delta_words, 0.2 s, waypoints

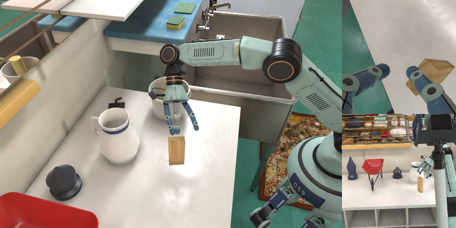R 13 636 591, 4 71 -71, -5 71 71, 67, tips 0 -22 150, 13 12 155, -73 42 147. Camera 832, -1 69 72, 100 1 0

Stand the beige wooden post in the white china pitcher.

R right 1 down 1 away 3 tipaway 3 cw 3 tipleft 3 open 21t500480501i500500500m486508490
